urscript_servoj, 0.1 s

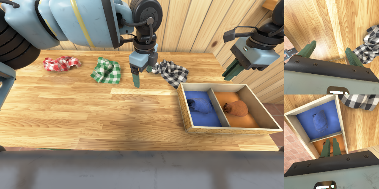R joints 130 62 -83 108 -81 103 -37, 477 -334 982, 0 0 -100, 99 -11 0, 10. L joints 134 11 -93 87 -77 90 136, 499 -6 957, 0 0 -100, 86 -51 0, 96. Torso joints 353. Base. Head 0 55. Camera 205 0 1242, 57 0 -82, 0 -100 0
servoj([2.2706, 1.0817, -1.4493, 1.8837, -1.4154, 1.7999, -0.6395]) # right
rq_move(232) # right
servoj([2.3383, 0.1880, -1.6224, 1.5243, -1.3483, 1.5750, 2.3653]) # left
rq_move(33) # left
set_torso([0.353])
set_base([0.000, 0.000, 0.0000])
set_head([0.0014, 0.9601])

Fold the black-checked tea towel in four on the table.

servoj([2.2642, 1.0619, -1.4533, 1.8734, -1.4212, 1.7914, -0.5879]) # right
servoj([2.3330, 0.1745, -1.6291, 1.4956, -1.3712, 1.5742, 2.2879]) # left
rq_move(46) # left
set_base([0.000, 0.000, -0.0001])
